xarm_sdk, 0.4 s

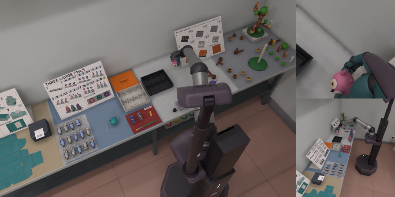R 778 -224 96, 0 0 -100, 99 11 0, 46, tips 16 15 124, 24 76 125, 6 76 125, -10 42 56, -22 42 51. Base. Camera -401 495 1526, 54 -21 -81, -43 -90 -5
arm.set_servo_cartesian([777.7, -224.0, 95.6, 180.0, 0.1, 96.4])
arm.set_gripper_position(410)
arm.move_thumb(15.5, 14.9, 124.3)
arm.move_index(23.5, 76.1, 125.4)
arm.move_middle(6.2, 76.2, 125.2)
arm.move_ring(-10.3, 41.9, 56.1)
arm.move_little(-21.7, 41.5, 50.9)
base.move(0.0, 0.0, 0.0)

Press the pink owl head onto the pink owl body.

arm.set_servo_cartesian([676.5, -194.8, 149.3, 180.1, 1.2, 104.1])
arm.set_gripper_position(279)
arm.move_thumb(17.4, 44.4, 117.3)
arm.move_index(21.9, 60.5, 122.5)
arm.move_middle(5.9, 60.7, 121.0)
arm.move_ring(-10.5, 42.1, 55.9)
arm.move_little(-21.3, 41.5, 50.7)
base.move(0.0, -0.1, 0.0)
